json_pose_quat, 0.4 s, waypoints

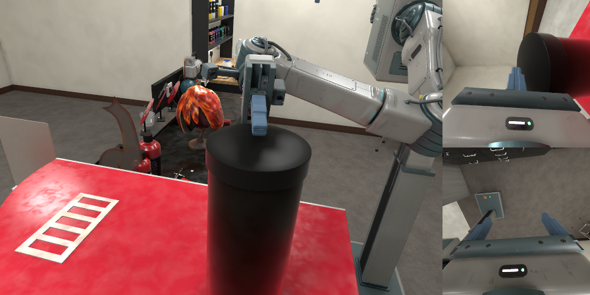R 353 -529 533, 0 0 -100, 0 -100 0, 110. L 439 824 389, -20 95 -26, 5 -25 -97, 0. Camera 396 1238 566, 21 -86 -46, -97 -25 3
{"right": {"position": [0.353, -0.529, 0.533], "rotation": [0.000, -1.000, 0.000, 0.001], "gripper": 0.110}, "left": {"position": [0.439, 0.824, 0.389], "rotation": [0.606, -0.789, -0.082, 0.063], "gripper": 0.000}}

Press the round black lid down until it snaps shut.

{"right": {"position": [0.353, -0.528, 0.533], "rotation": [0.000, -1.000, 0.000, 0.000]}, "left": {"position": [0.438, 0.826, 0.366], "rotation": [0.605, -0.789, -0.083, 0.061]}}
